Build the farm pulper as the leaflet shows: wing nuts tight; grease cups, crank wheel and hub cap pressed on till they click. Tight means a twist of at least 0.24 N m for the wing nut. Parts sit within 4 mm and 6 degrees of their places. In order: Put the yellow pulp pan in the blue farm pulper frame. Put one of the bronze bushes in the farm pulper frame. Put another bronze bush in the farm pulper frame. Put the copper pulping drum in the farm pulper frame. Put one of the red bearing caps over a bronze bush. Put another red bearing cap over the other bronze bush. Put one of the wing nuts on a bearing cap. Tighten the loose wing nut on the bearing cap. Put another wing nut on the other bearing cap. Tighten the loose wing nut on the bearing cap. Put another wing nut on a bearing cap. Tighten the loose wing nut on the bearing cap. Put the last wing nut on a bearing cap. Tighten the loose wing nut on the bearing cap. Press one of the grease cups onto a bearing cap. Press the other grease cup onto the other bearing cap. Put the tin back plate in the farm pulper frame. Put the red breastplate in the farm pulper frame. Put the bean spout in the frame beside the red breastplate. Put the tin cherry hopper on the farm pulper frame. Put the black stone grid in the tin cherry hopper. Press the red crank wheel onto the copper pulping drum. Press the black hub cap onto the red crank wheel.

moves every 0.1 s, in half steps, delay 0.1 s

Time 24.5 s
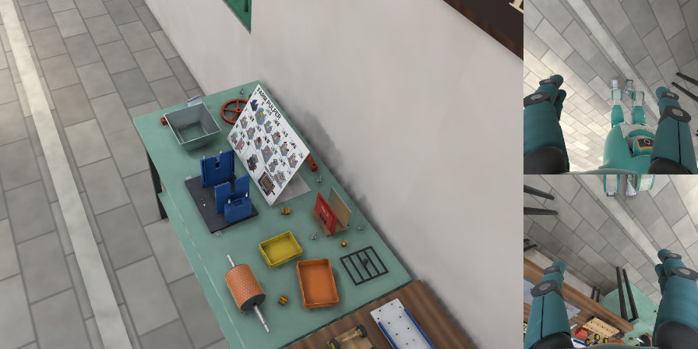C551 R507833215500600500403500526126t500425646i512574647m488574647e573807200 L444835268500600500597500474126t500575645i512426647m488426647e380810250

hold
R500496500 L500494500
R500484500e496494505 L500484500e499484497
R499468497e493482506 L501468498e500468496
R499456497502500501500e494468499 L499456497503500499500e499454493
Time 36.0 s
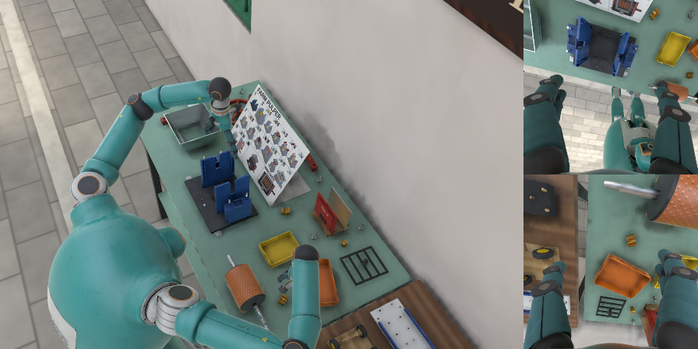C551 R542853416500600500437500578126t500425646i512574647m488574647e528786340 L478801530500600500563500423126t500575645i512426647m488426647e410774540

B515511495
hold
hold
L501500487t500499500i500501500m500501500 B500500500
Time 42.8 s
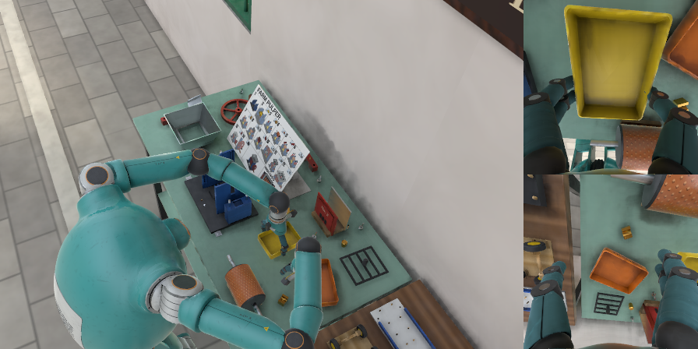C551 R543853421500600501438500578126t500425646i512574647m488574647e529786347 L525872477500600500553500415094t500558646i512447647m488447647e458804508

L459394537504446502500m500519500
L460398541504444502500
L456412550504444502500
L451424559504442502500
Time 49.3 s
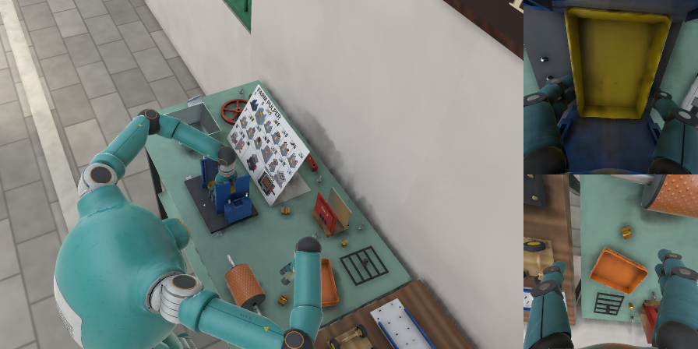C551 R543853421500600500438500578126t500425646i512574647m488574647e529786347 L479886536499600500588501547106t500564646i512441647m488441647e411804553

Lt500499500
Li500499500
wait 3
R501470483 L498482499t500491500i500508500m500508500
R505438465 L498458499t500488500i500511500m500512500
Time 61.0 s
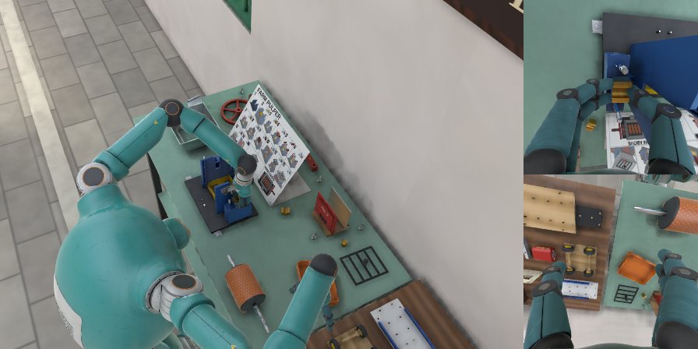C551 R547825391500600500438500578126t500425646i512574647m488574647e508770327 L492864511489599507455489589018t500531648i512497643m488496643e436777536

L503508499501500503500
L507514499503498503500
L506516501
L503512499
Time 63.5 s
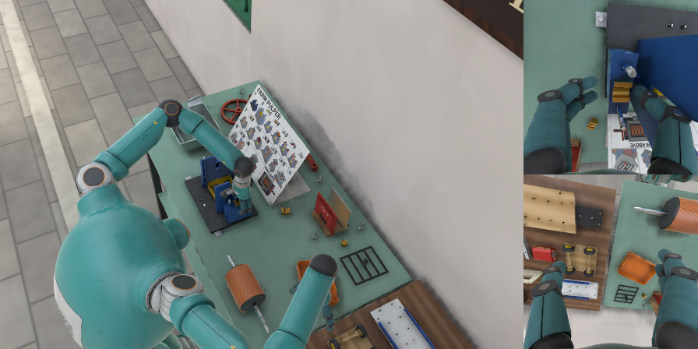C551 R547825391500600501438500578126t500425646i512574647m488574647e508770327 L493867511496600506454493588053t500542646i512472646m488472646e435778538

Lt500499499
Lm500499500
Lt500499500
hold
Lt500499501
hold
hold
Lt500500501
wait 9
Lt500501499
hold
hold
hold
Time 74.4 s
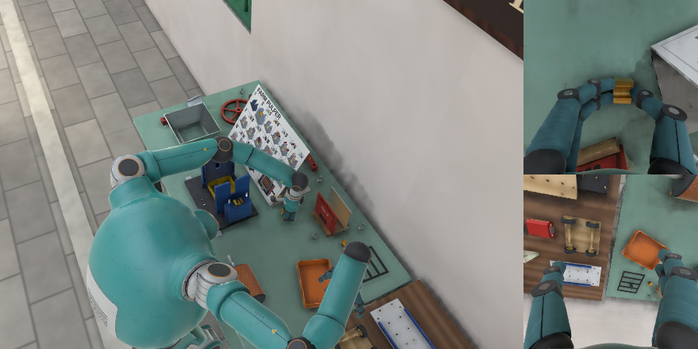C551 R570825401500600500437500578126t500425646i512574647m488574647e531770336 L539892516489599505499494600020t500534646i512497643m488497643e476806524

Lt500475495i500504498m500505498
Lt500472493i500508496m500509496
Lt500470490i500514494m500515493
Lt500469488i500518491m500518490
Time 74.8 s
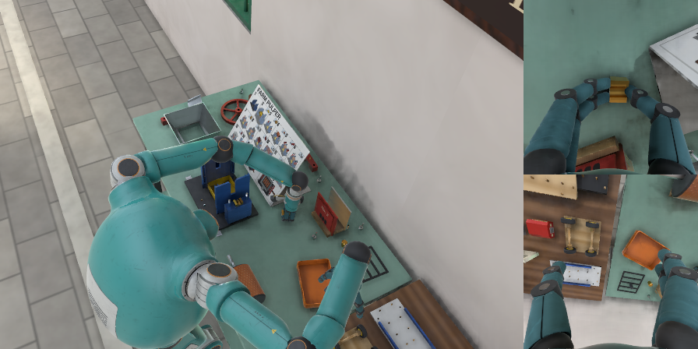C551 R570825401500600500437500578126t500425646i512574647m488574647e531770336 L539892516490599506499494600018t500528647i512493644m488493644e476806524

Li500518490m500519489
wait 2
L498488499
L498472499
L498450504
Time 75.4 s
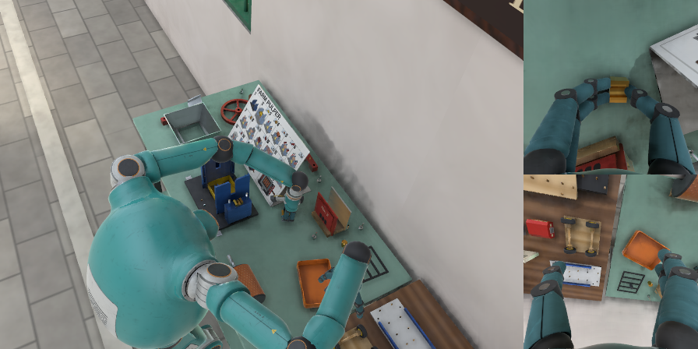C551 R570825401500600500437500578126t500425646i512574647m488574647e531770336 L539891516489599505499494600018t500528647i512493644m488493644e476805524

L498438504
L501430503
L502430501500502500500
L503420499498508499500
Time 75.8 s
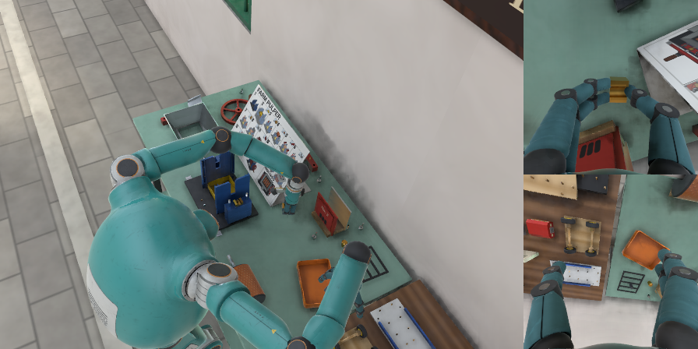C551 R570825401500600501437500578126t500425646i512574647m488574647e531770336 L538879517490599506499494600018t500528647i512494644m488493644e475797527

L503408499496518498500
L500394500496534498500
L495384502495548498500
L481390509495554498500
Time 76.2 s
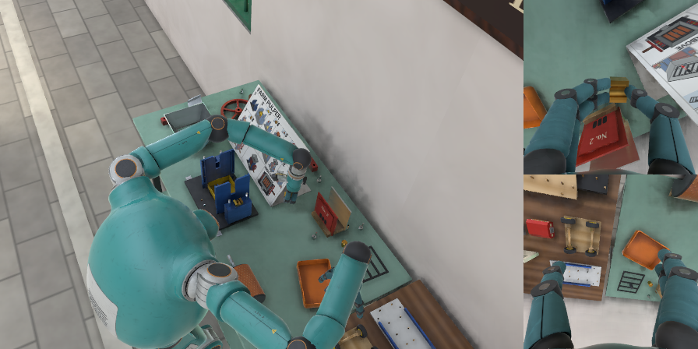C551 R570825401500600500437500578126t500425646i512574647m488574647e531770336 L539859516492600505514496599018t500528647i512494644m488493644e473785530

L468404518495558498500
L453428532495558496500
L442452542495556496500
L431474546497556497500
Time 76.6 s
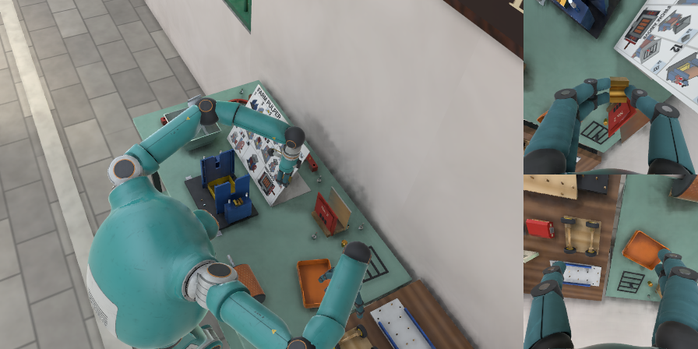C551 R570825401500600501437500578126t500425646i512574647m488574647e531770336 L533839520497600504553499585018t500528647i512494644m488493644e463774539

L427490546497558497500
L429496547497558497500
L432496548500556496500
L431496552500556496500e417498539
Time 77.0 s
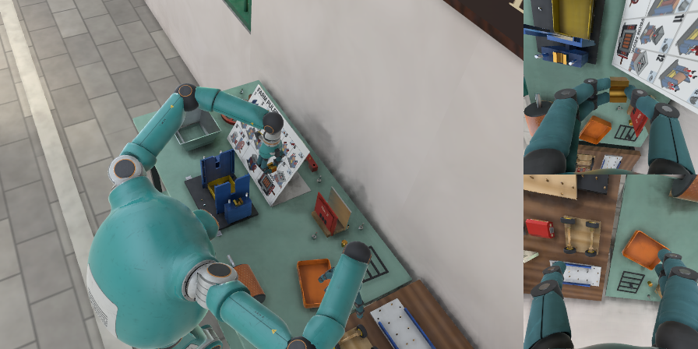C551 R570825401500600501437500578126t500425646i512574647m488574647e531770336 L518835530501600502583498555018t500528647i512494644m488493644e446772552

L431500552500558496500e415500534
L429502551500558496500
L428502549502558496500
L428498549502558495500
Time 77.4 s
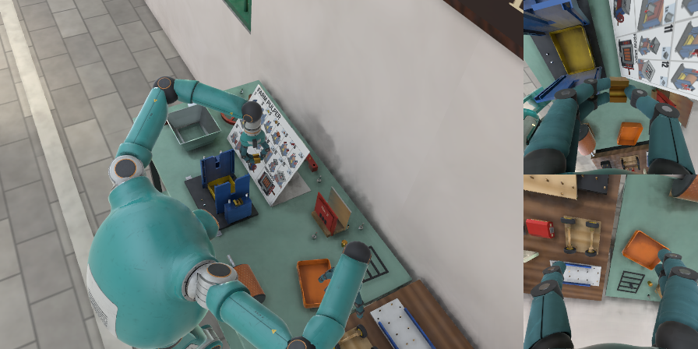C551 R570825401500600501437500578126t500425646i512574647m488574647e531769336 L503835542506600501599494516018t500528647i512494644m488493644e427772560

L428496549502556495500
L424498551505558494500
L422502551505558494500
L421504550505556494500
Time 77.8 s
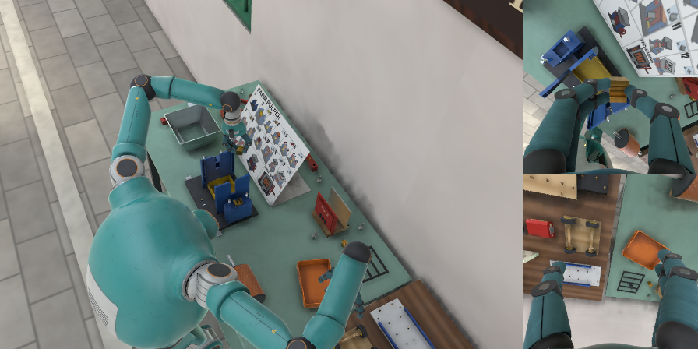C551 R570825401500600501437500578126t500425646i512574647m488574647e531770336 L487835553511599500596489473018t500528647i512494644m488493644e407774563

L420510547507556494500
L422524546507558494500
L429544545507558494500
L450574533507556494500
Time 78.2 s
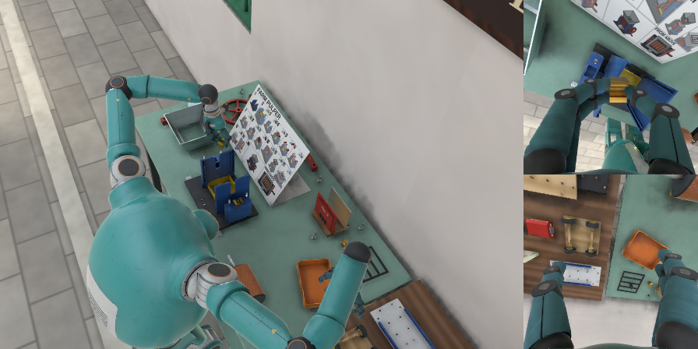C551 R570825401500600501437500578126t500425646i512574647m488574647e531769336 L471837563515599499576487436018t500528647i512494644m488493644e387775561

L474598519508550493500e479514497
L492600507507536494500
L501582503503520497500
L501548498503510499500
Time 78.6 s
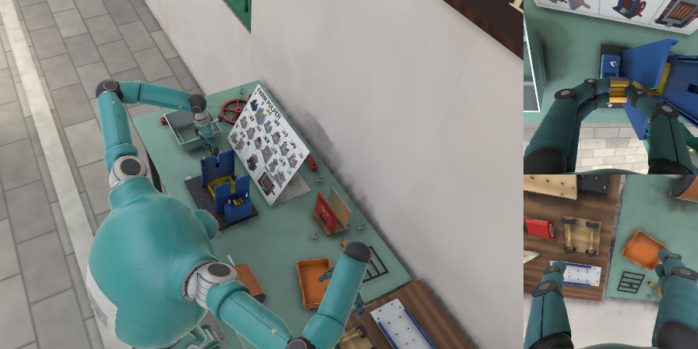C551 R570825401500600500437500578126t500425646i512574647m488574647e531770336 L464856568519598497548488413018t500528647i512493644m488493644e381779560

L500516500
L499502497500500500500
hold
hold
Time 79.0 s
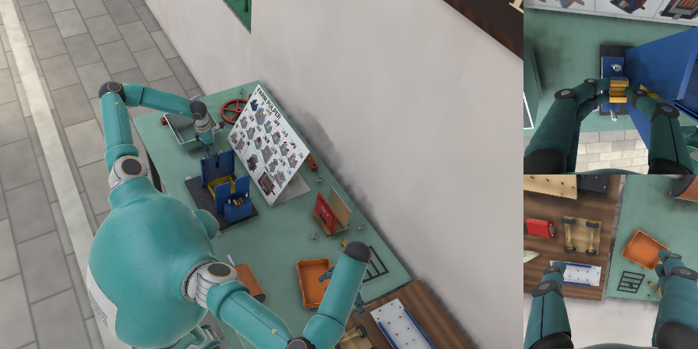C551 R570825401500600500437500578126t500425646i512574647m488574647e531770336 L464862569520598497545488411018t500528647i512493644m488493644e382781561

L493508497
L488516497501500498500
L488514497
Lt500490496i500510496m500510496
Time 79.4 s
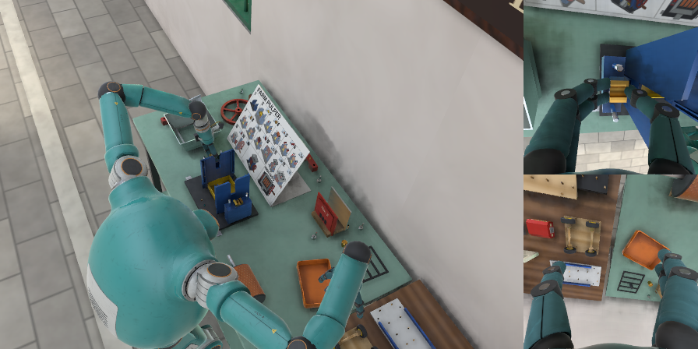C551 R570825401500600500437500578126t500425646i512574647m488574647e531770336 L464863569521598497545487412018t500528647i512493644m488493644e381781561

Lt500485494i500515494m500515494
L501498494t500481491i500517492m500517492
Lt500477490i500518491
L505494489503502499500t500472489i500519489m500519489
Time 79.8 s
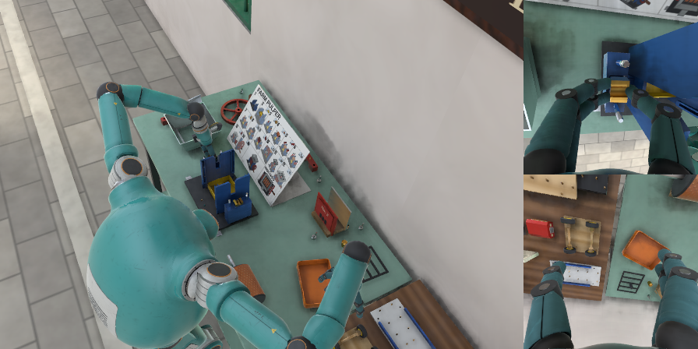C551 R570825401500600500437500578126t500425646i512574647m488574647e531770336 L462865569521598497545487412018t500530647i512494644m488494644e381781561

L508494486t500469488
L508500486
L508508486502502501500
L508512486t500489498i500509495m500509495
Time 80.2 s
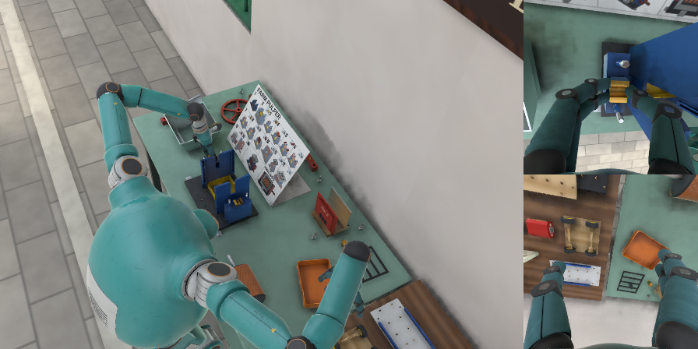C551 R569825401501600500437500578126t500425646i512574647m488574647e531770336 L462865569522598497544487411018t500528646i512494644m488494644e380781561

L506512487t500484497i500513493m500514493
L503508488t500478495i500518490m500518490
L499506488505500504500t500472492i500519489m500518490
L500506489506500511500t500469488m500518490
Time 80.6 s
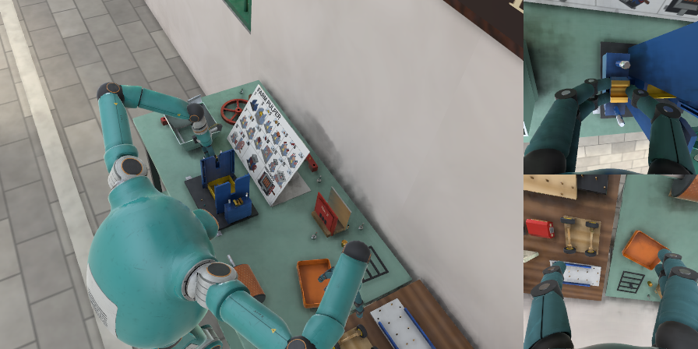C551 R570825401500600500437500578126t500425646i512574647m488574647e531770336 L463866569522597496544486411018t500530648i512494643m488495643e381782561

L502508490509500519500t500468488i500519489
L507508490
L508508488505500509500t500491497i500506499m500505499
Lt500485493i500509497m500509498
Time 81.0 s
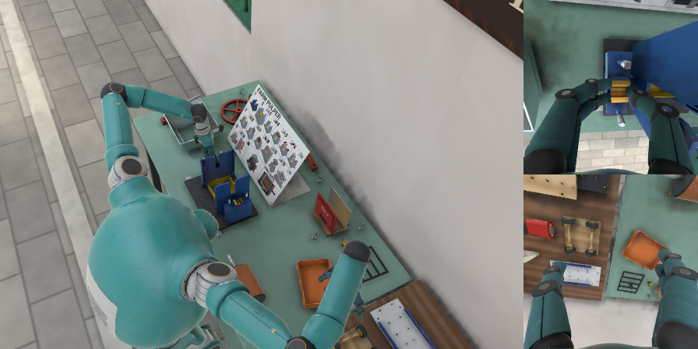C551 R569825401500600500437500578126t500425646i512574647m488574647e531770336 L462867569516599498543491410017t500529648i512495643m488495642e383782562

Lt500482493i500512496m500512497
Lt500479492i500516493m500513496
Lt500474490i500517491m500513496
L507506485504498506500t500470489i500518489m500514495
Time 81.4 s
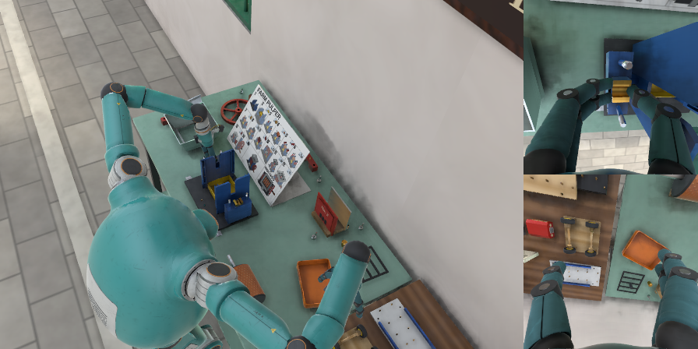C551 R569825401500600500437500578126t500425646i512574647m488574647e531770336 L462867570515599498543492410018t500531648i512496644m488497642e384782562

L508506486502498510500
L510506487499498513500
L513506486
L512506488
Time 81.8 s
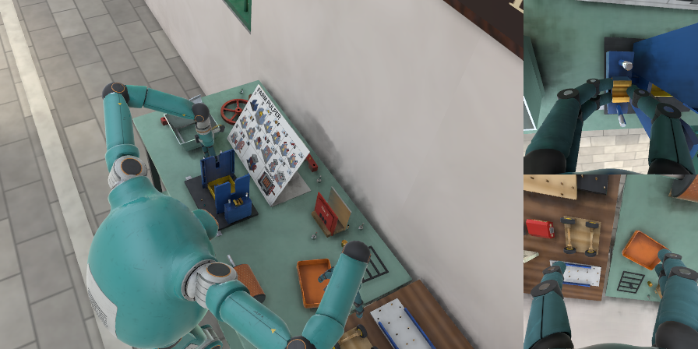C551 R569825401500600500437500578126t500425646i512574647m488574647e531770336 L462867570512599497543492410017t500531648i512497643m488497643e386783563

L512506488505498502500
L510508487507498499500
hold
hold
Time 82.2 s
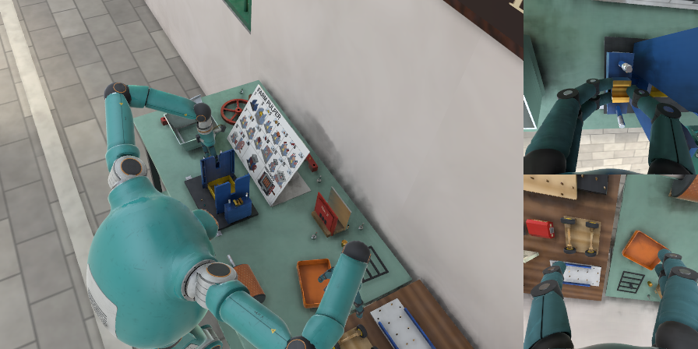C551 R569825401500600500437500578126t500425646i512574647m488574647e531770336 L463867570512599497544492411017t500531648i512497643m488497643e386783563

L508508486506500496500
L507510485510500493500
L507510485509502495500
hold
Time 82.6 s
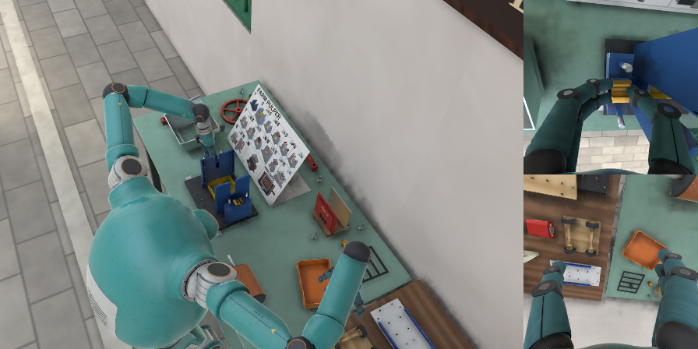C551 R570825401500600500437500578126t500425646i512574647m488574647e531770336 L463867570514599499545492411017t500531648i512497643m488497643e385783562

hold
Lt500495499i500501499m500502499
Lt500501500i500501500m500501500
Lt500501500i500499500m500499500
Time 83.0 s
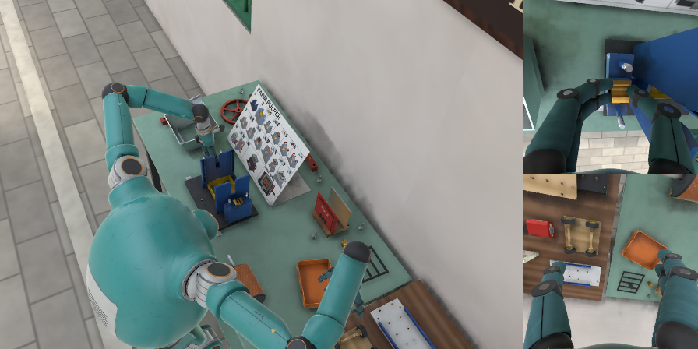C551 R569825401500600500437500578126t500425646i512574647m488574647e531770336 L463867570515599499545492411019t500532648i512496644m488496643e385783562

Lt500503500i500498500m500498501
Lt500504499i500497500m500496501
L505510485506502501500t500507498i500486501m500485503
Lt500511497i500478502m500473504
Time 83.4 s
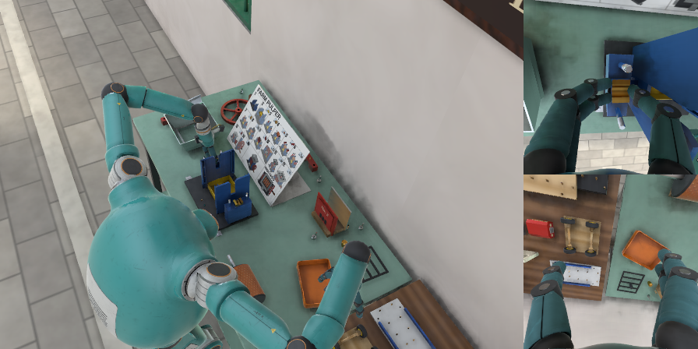C551 R569825401500600500437500578126t500425646i512574647m488574647e531770336 L463867570516599499544492411022t500533648i512493644m488496642e384783562

L506508483t500511496i500479502m500467504
Lm500473504
Lt500510497i500493501m500491501
Lm500501501
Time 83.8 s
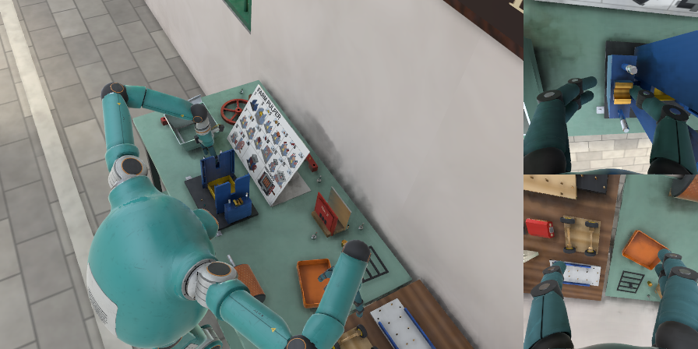C551 R569825401500600500437500578126t500425646i512574647m488574647e531770336 L463868571517599499544491411051t500536645i512472646m488465646e384783562

hold
Lt500509498i500499500m500503500
Lt500509499i500499500
Lt500510499m500501500
L508496473
L508492473
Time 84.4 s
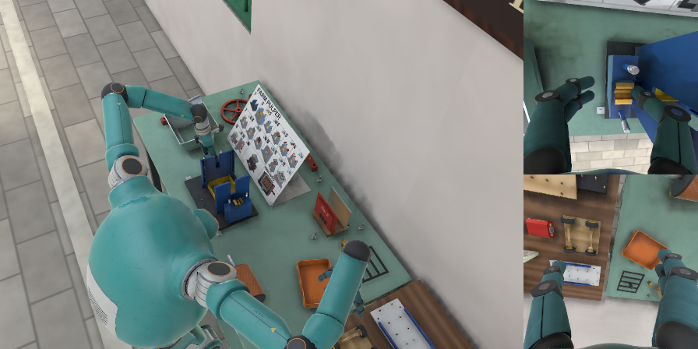C551 R570825401501600500437500578126t500425646i512574647m488574647e531770336 L462868571517599499545491411052t500538645i512469647m488469647e384783562

L510488474t500510499
L510482474
L510474474
L508470473t500511499
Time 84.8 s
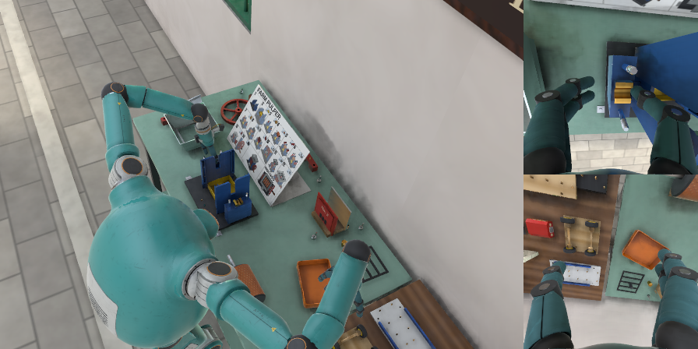C551 R570825401500600500437500578126t500425646i512574647m488574647e531770336 L463866571516599500545492411052t500538645i512469647m488469647e384783562

L503474473
hold
Lt500505499
L495500491t500504500
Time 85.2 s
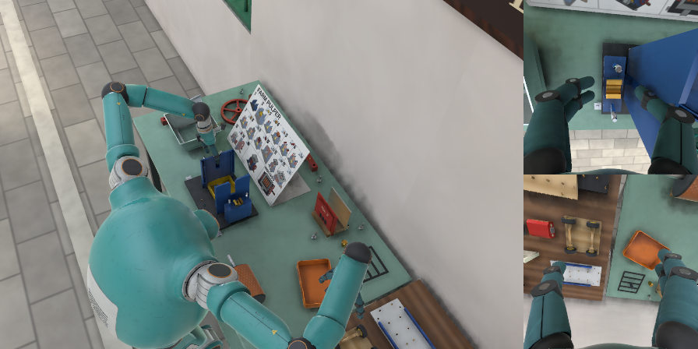C551 R570825400500600501437500578126t500425646i512574647m488574647e531770336 L464863569515599501545494411058t500543645i512469647m488469647e384781562

Lt500502500
Lt500501500
Lt500500501
L494498493t500499501
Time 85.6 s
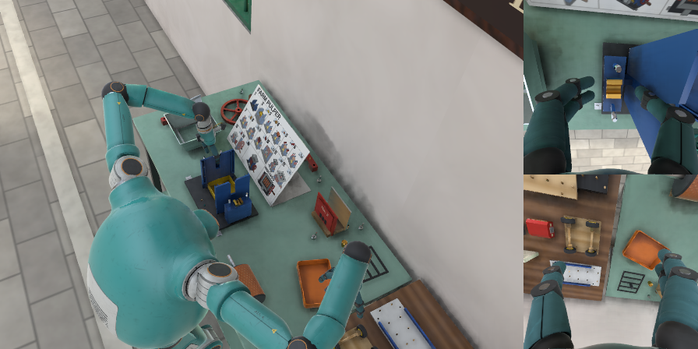C551 R570825401500600500437500578126t500425646i512574647m488574647e531770336 L464862569515599501545494411057t500543645i512469647m488469647e384781562

L494472495t500499501
L493434501t500498500
L492408503502504496500
L492404503t500497500
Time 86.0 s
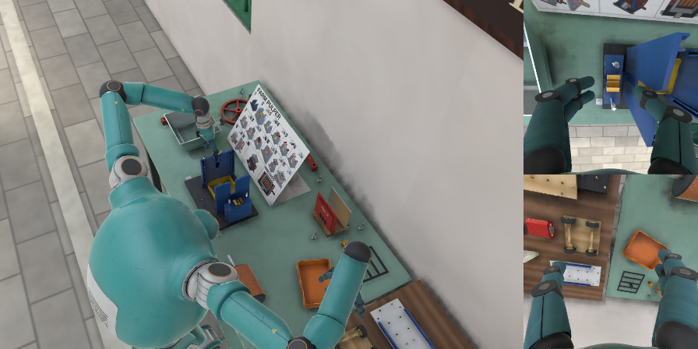C551 R570825401500600500437500578126t500425646i512574647m488574647e531770336 L463854569515599501544494411056t500541646i512469647m488469647e383780561

L481426503502502501500t500495500
L463454503499500506500t500493500
L443488505499500513500t500493500
L428512509499500517500
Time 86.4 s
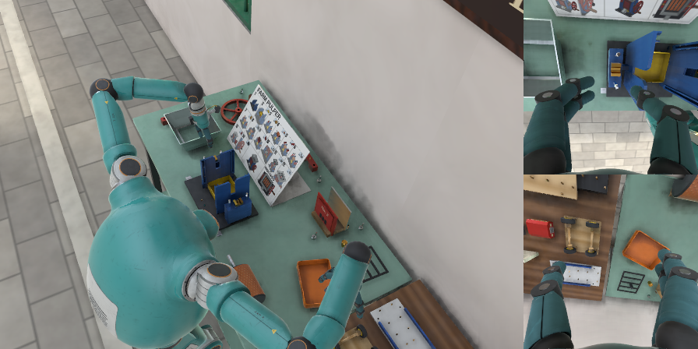C551 R570825401500600500437500578126t500425646i512574647m488574647e531770336 L457840570513599501544495410050t500536646i512469647m488469647e377775558

L427526511498500519500
L439528510499500517500
L463520505
L484508502500500504500
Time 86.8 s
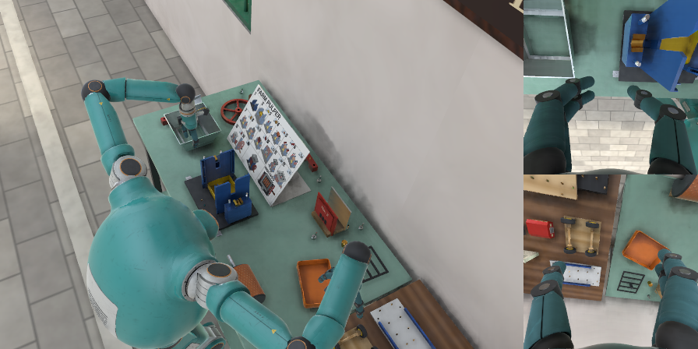C551 R570825401500600500437500578126t500425646i512574647m488574647e531770336 L443845572501600501544500410047t500533646i512469647m488469647e371775555

hold
hold
hold
B499502499
B497506497
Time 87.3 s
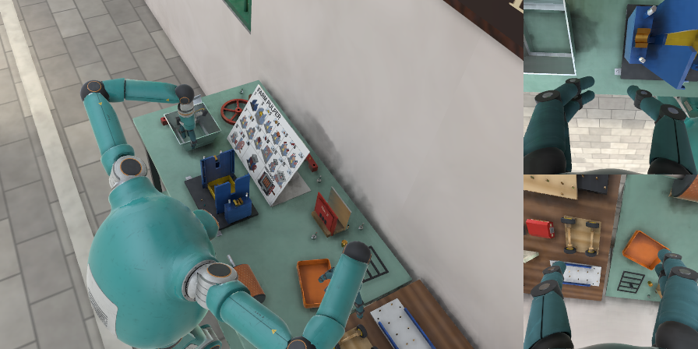C551 R570825401500600500437500578126t500425646i512574647m488574647e531770336 L442845572500600501544501410047t500533646i512469647m488469647e370775555

B494511494
B491516491
B488522488
B485526486
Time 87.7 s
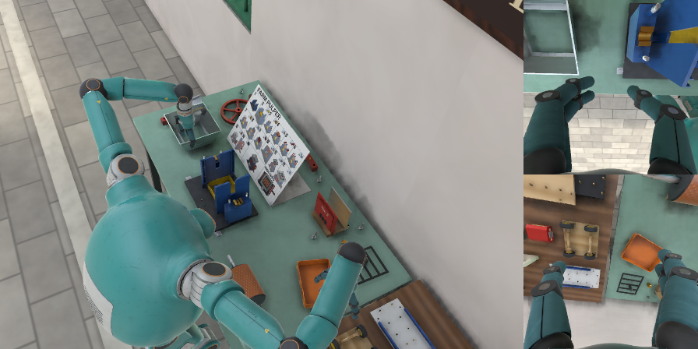C551 R565826400500600501439500579126t500425646i512574647m488574647e525770337 L440845573500600501542501409047t500533646i512469647m488469647e368775558

B484530484
B483533482
B481535481
B480536480
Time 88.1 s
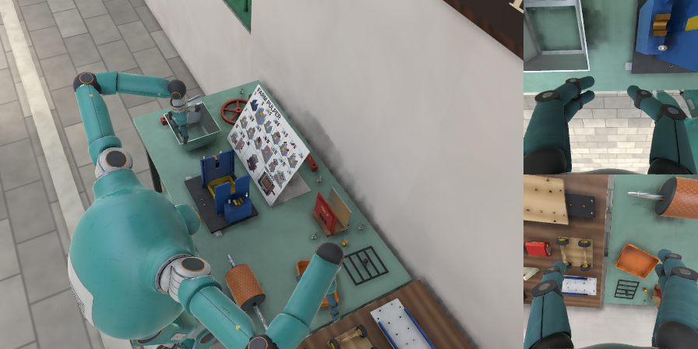C551 R550825400500600501442500582126t500425646i512574647m488574647e507770338 L434845579500600501538501407047t500533646i512469647m488469647e361775566

B480537479
B480537479
B481537480
B482535481
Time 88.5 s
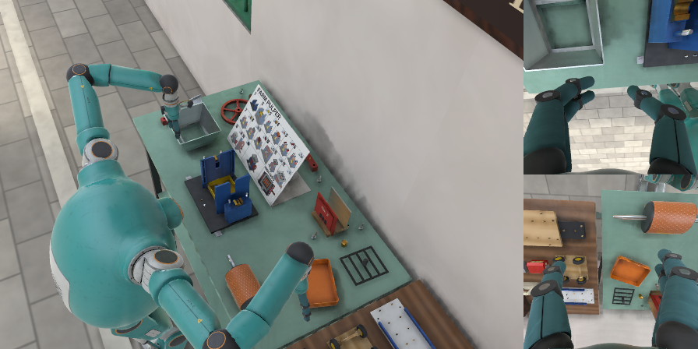C551 R531825400500600501448500585126t500425646i512574647m488574647e484770341 L426845585500600501532501405047t500533646i512469647m488469647e352775578

B483532482
B484529484
B486525486
B488521488
